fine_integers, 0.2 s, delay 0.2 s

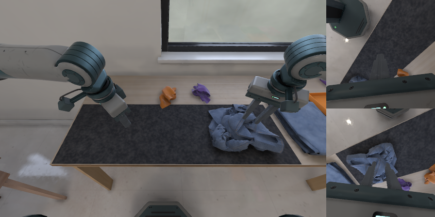R 436 -326 268, 15 -9 -99, 52 85 0, 30. L 417 136 259, 12 -12 -98, 72 69 0, 0. Base. Head 0 49. Camera 133 1 666, 66 0 -75, 0 -100 0
43565,-32579,26787,8011,28646,-738,3017,41739,13563,25886,11707,27390,-993,0,0,0,0,-2,8512

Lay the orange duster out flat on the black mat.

43534,-32627,26790,8013,28648,-707,3017,41712,13518,25910,11708,27390,-962,0,109,6157,-27,-8,8509
